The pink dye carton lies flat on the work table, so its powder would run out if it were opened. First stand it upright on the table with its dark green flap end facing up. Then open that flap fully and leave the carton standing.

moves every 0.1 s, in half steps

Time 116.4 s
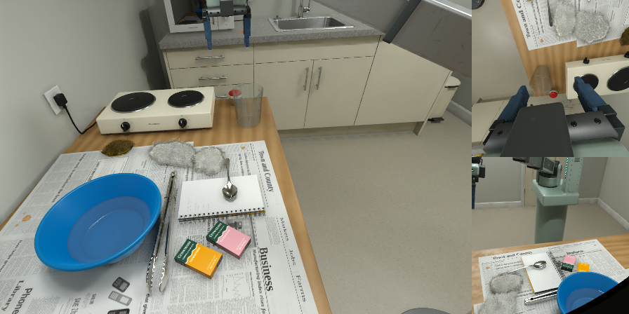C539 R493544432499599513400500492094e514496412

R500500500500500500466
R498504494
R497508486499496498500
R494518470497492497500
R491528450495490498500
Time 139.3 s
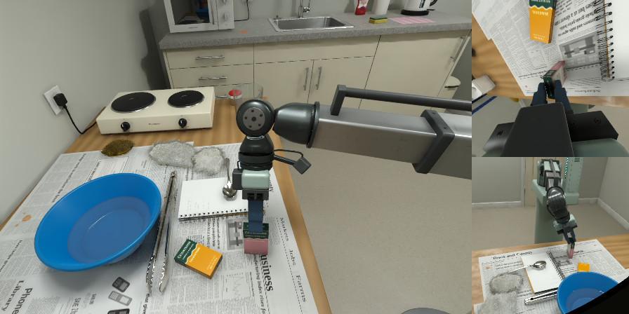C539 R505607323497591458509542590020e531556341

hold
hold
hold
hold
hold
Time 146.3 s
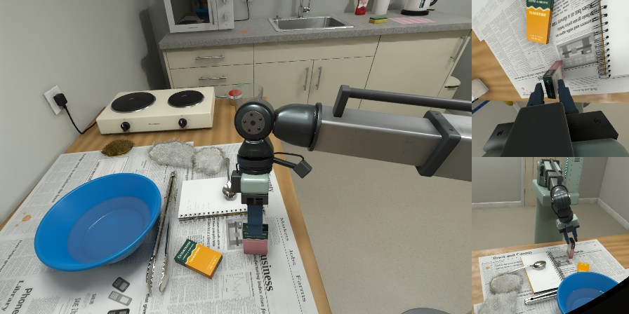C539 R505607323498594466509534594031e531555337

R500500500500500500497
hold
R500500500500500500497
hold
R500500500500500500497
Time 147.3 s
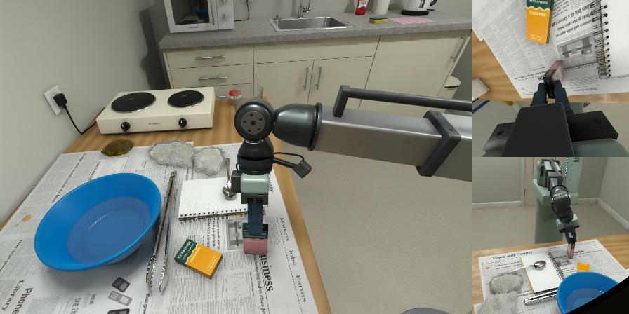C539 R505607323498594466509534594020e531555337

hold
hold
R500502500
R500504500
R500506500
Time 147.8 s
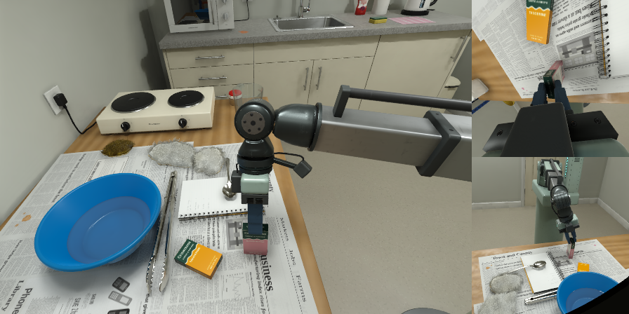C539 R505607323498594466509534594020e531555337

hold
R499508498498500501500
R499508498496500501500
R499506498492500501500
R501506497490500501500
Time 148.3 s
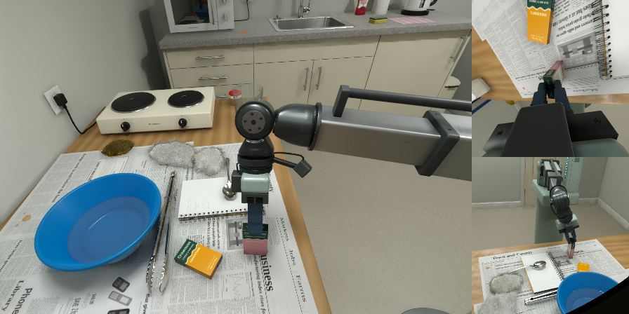C539 R505607323497593463509537593020e531555339

R501508497490500501500
R501508497490500501500
R499506498487500500500
R499506496485500501500
R501508496484500501500
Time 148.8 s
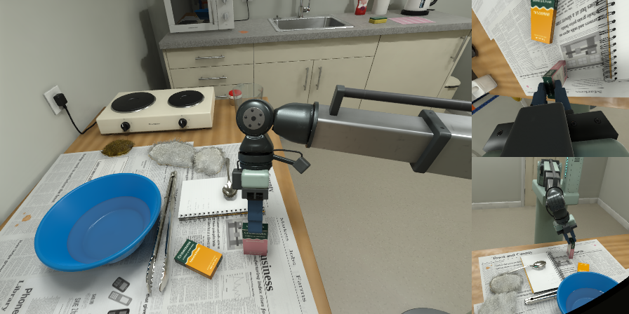C539 R505607323496589455509545589021e531557343

R501508497482500502500
R501508497481500500507
R501510496479500501500
R501510497479500501500
R499510498477500502507
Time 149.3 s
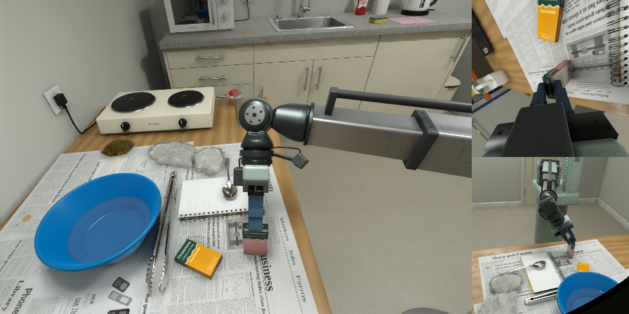C539 R505606323495580441508560580022e532561350

R501510496477498502500
R499510498475500502507
R499510498475500502500
R499510498473500503507
R501510497473500503500
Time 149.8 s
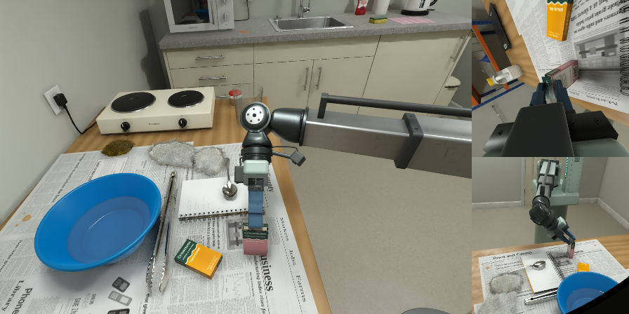C539 R505606323493565424506576565024e532568359

R500510500475500502507
R499510498475500502500
R499510498477500502500
R499510498481500500507
R499510498485500501500
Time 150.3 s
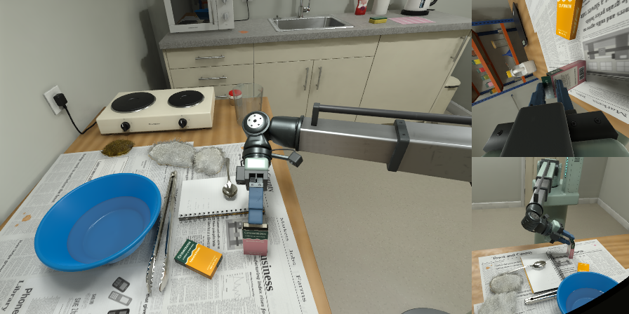C539 R505605324492546412505589546026e533577365

R501510497
R501510497500500500507
hold
hold
R499510498502498499520
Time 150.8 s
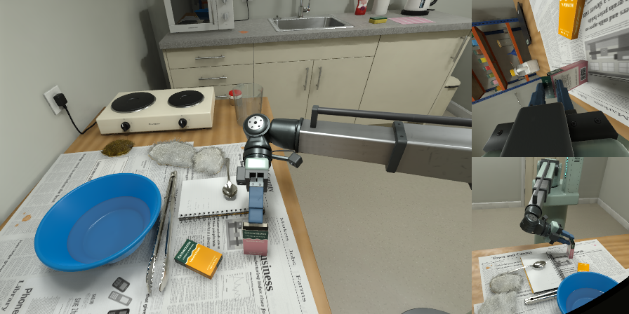C539 R505605324491543410504590543026e533579366

hold
R499502498500500500500
hold
hold
hold
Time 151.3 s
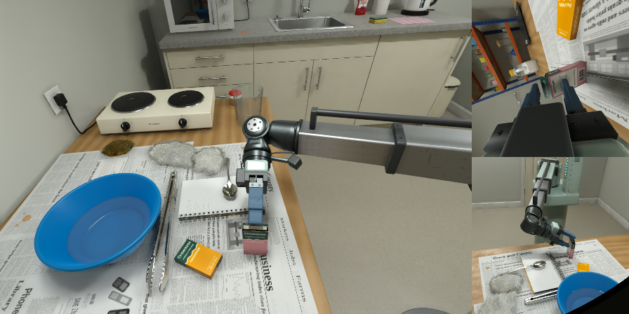C539 R505606324492544410504590543046e533580366

hold
hold
hold
hold
hold
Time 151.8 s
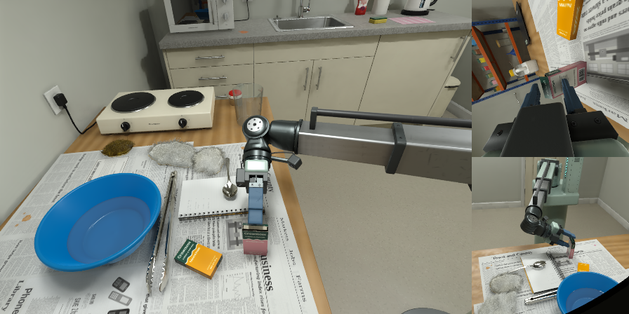C539 R505606324492544410504590543046e533579366

hold
hold
hold
hold
hold
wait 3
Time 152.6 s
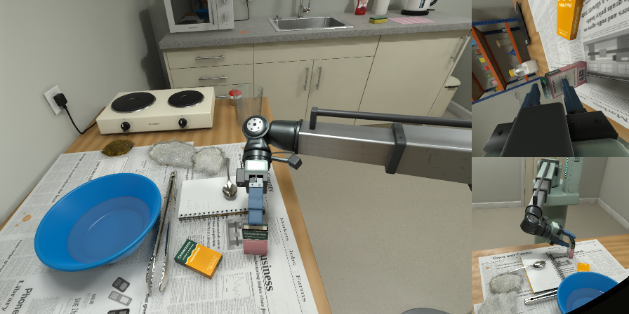C539 R505606324492544410504590543046e533579366

R502498506504504499522
R503492514509512497500
R502484523518522492500
R501478527526532489500
R500476517534544488500
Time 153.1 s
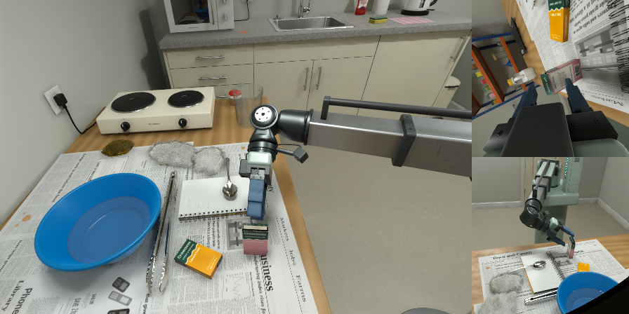C539 R505603328482555418516583553063e539571365

R499476503540550486500
R497478491542554486500
R496478489543554485500
R498480488543554485500
R498484488543554485500
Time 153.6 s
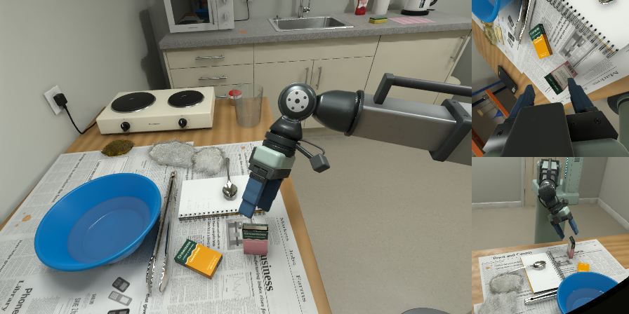C539 R504597327461583460554556563068e551552343

R499490490543556485500
R499494492543556485500
R498498494542554486500
R498504494543554483500
R499508496543554483500
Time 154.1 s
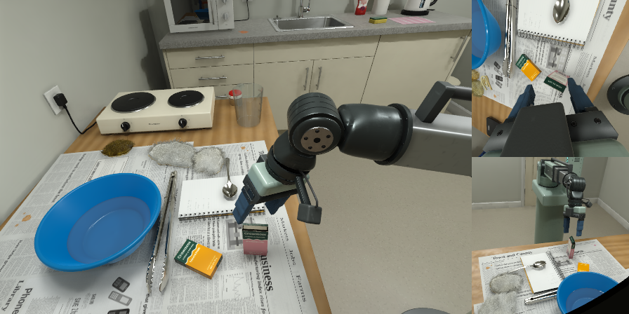C539 R504596324467593514587524543068e548546314

R500510494543554485500
R502512495543554485500
R503510497540550486500
R503514503533544486500
R503520509528536488500
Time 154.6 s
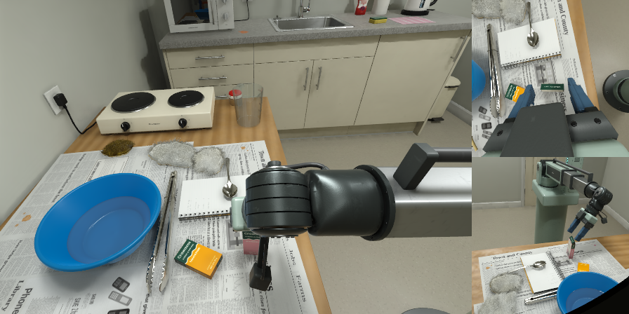C539 R505599324495583555600503504068e532554293

R501520510521524493500
R501516510513514495500
R502508506506508498500
R501504502
hold
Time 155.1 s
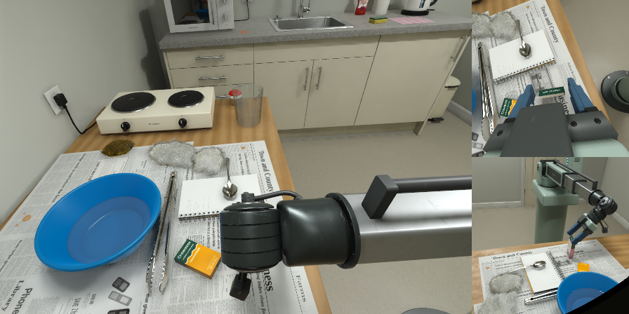C539 R505602325506576564600500490068e526560290

hold
R500500500500500500497
hold
hold
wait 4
R500500500500500500497
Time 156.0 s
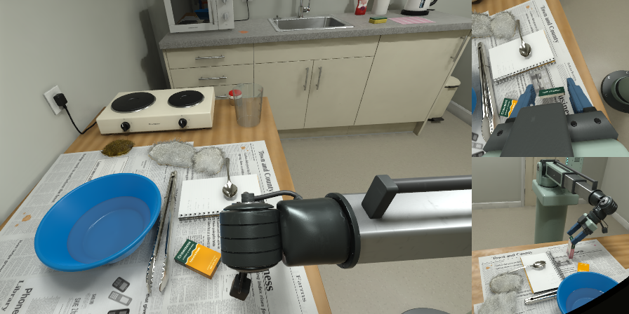C539 R505602325506576564600500490062e526560290

hold
R500500500500500500497
hold
R500500500500500500497
hold
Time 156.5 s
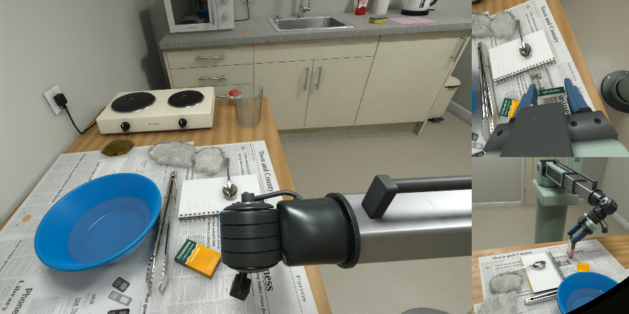C539 R505602325506576564600500490056e526560290

R500500500500500500497
hold
R500500500500500500497
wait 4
R498500501496500499500
R499500503492500501500
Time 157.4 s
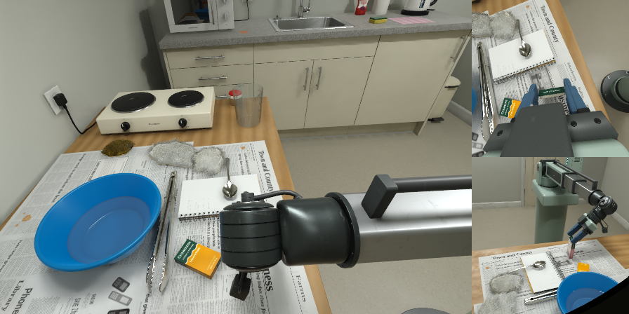C539 R505602325507577563600500490053e526559291

R501502502484500501500
R501502502477500502500
R501502502473500503500
R501502504469500502500
R501504504465500504500
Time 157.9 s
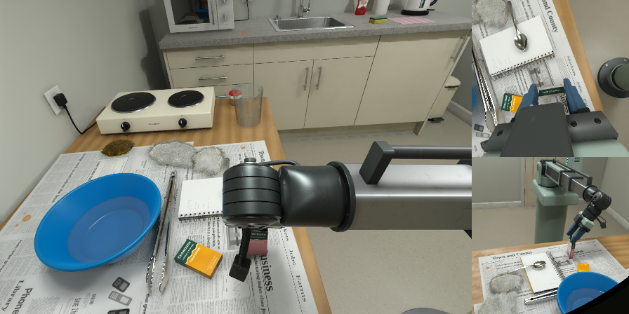C539 R505603326505589546600500490053e527554300

R501504504463500502500
R501504504461500503500
R499506504461500503500
R501506502461500503500
R501506502463500502500
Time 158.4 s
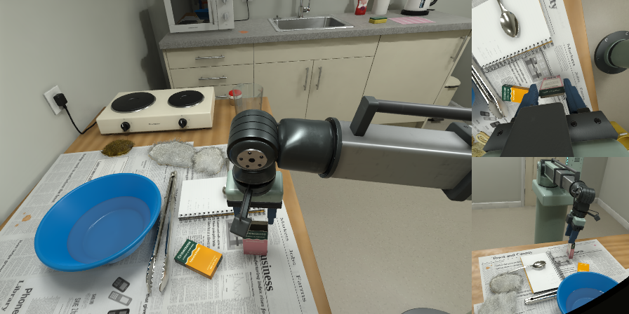C539 R505603327502599513600499491053e529549317

R499508504463500504500
R499508504461500505500
R501508502461500503500
R501508502463500502500
R499508503463500502500
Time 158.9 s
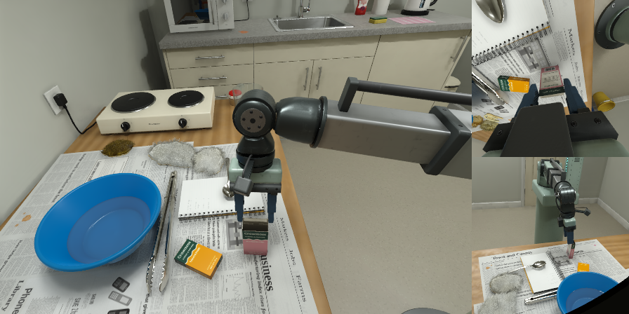C539 R505604328499598479600499491053e530550335

R501508502463500502500
R501508502463500502500
R500508500463500504500
R501510502461500503500
R500510500463500502500
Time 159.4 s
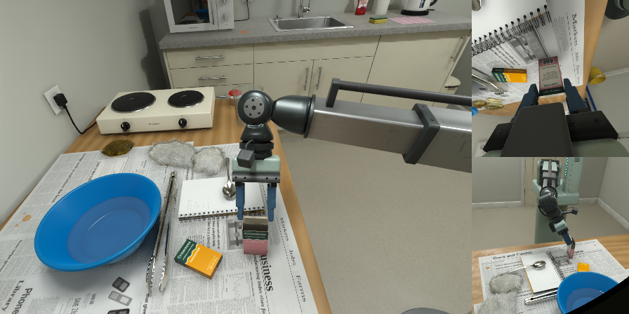C539 R505605328495584447600500491053e532558351

R500510500463500502500
R500510500463500504500
R500510500465500504500
R500508500469500502500
R500508500475500500500
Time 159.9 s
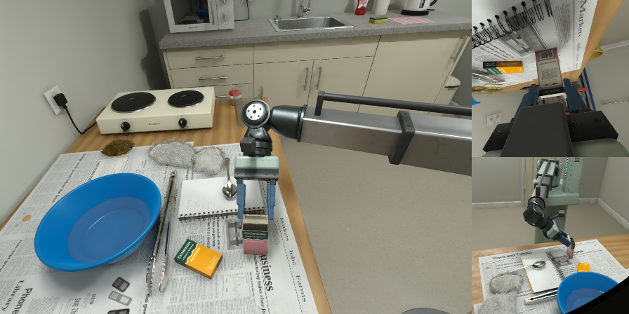C539 R505606328493562422600500491053e533570364

R500508500479500501500
R499506498487500500500
R499506498494500500500
hold
hold
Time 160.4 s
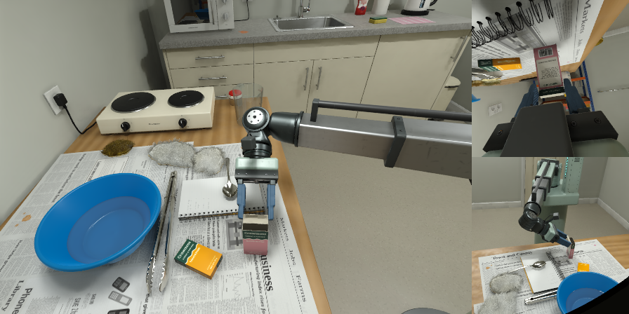C539 R505606328492552415600500491053e533575367

hold
R499506498494500500500
R499506498485500501500
R499508498482500502500
R499508498481500500500
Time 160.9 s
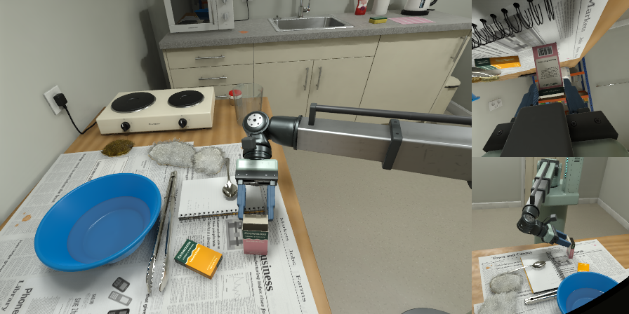C539 R505606328492544410600500491053e533580370

R500508500481500500500
R498508501484500501500
R499506498490500501500
R499506496496500499500
hold
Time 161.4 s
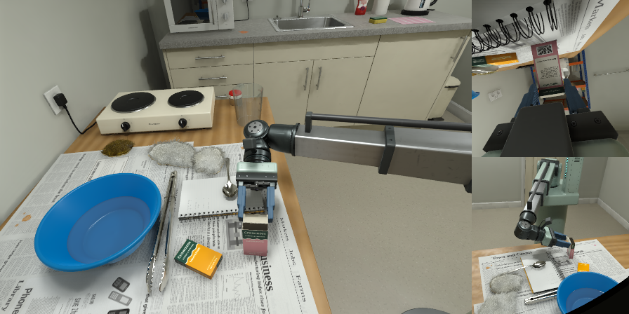C539 R505607328491531405600500491053e533586372

hold
hold
R501504496504500499500
R500504494506500498500
R500504494508500497500
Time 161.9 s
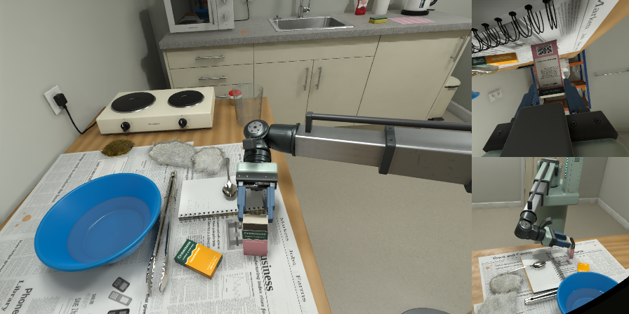C539 R505607328491533406600500491053e533586372

R500504494
R501504496504500499500
hold
hold
R499504498502500499520
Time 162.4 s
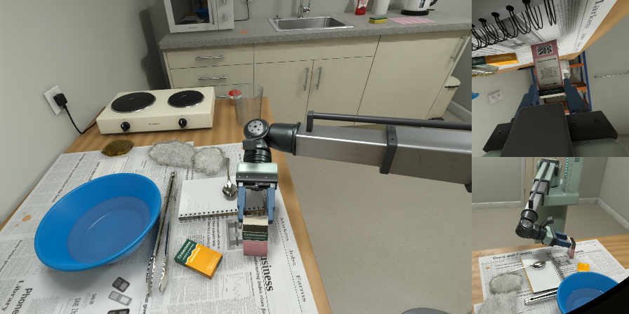C539 R505607327491534407600500490053e533585371

hold
hold
hold
hold
hold
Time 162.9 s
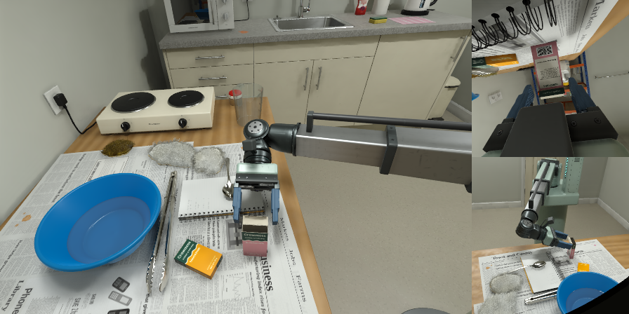C539 R505607327491535407600500490073e533585371

hold
hold
R500492506
R501480515
R504466524504500499500
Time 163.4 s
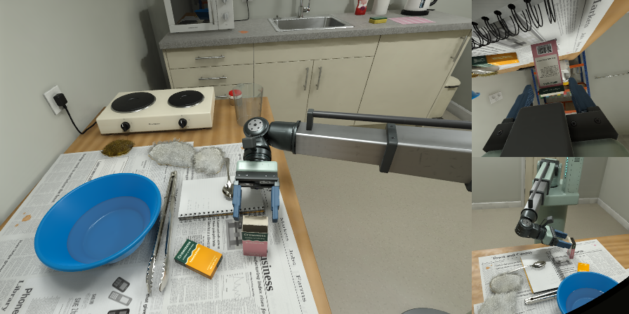C539 R505605328491535407600500490073e533583372

R508454529510498499500
R512446530520498497500
R515446531529500498500
R519448530535500496500
R520452527537500496500
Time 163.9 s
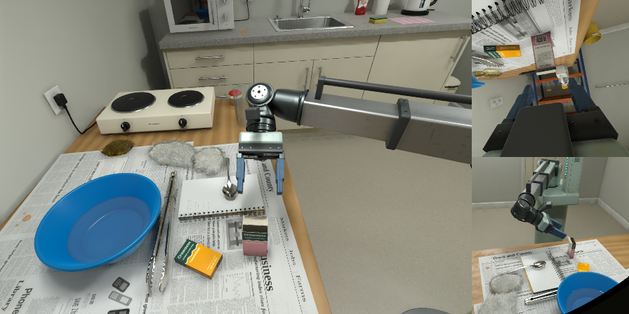C539 R508592336492553416600499491073e536562374

R519452525537500496500
R517454526535500496500
R514462521528500497500
R509474514518500498500
R504490505508500499500
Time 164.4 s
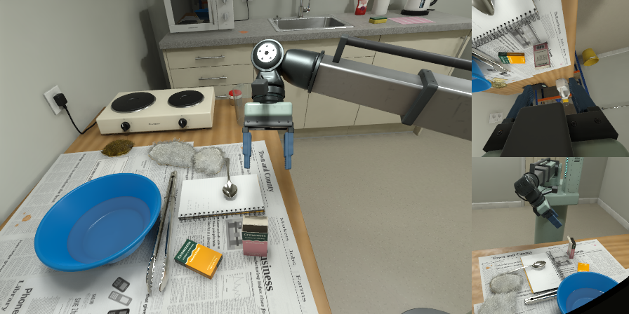C539 R512582342494574433600499490073e538543370

R503498501
hold
hold
hold
hold
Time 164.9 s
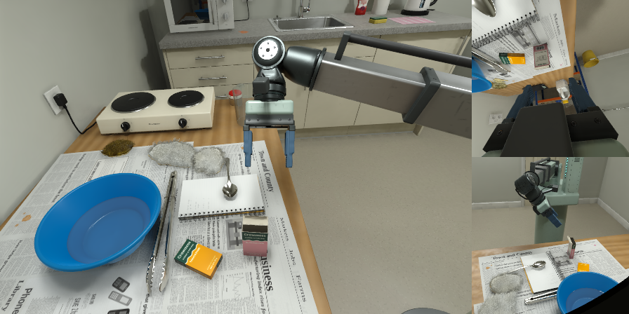C539 R513581342494575434600499490073e539542370

hold
hold
hold
hold
hold
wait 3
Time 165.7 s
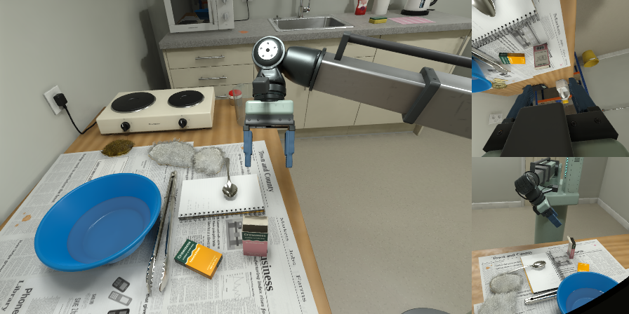C539 R513581342494575434600499490073e539542370

hold
hold
hold
hold
hold
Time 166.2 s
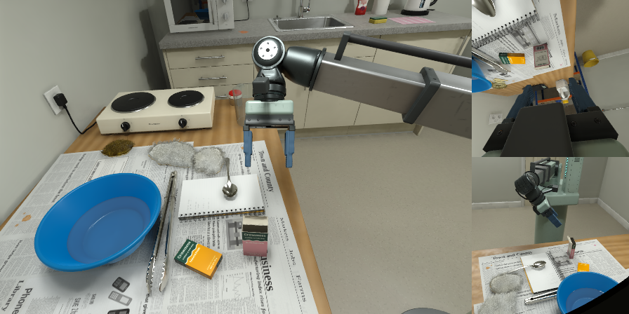C539 R513581342494575434600499490073e539542370

hold
hold
hold
hold
hold
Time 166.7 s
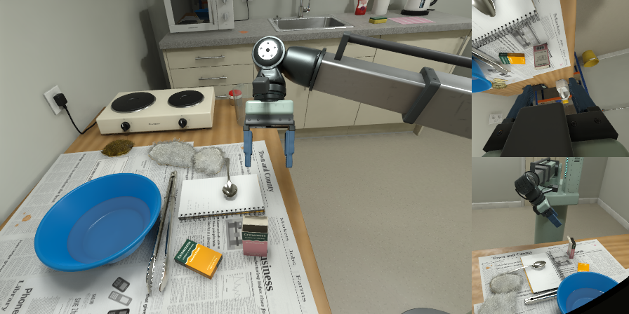C539 R513581342494575434600499490073e539542370

hold
hold
hold
hold
hold
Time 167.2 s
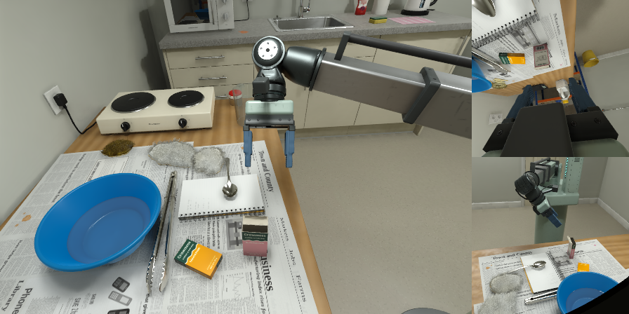C539 R513581342494575434600499490073e539542370

done
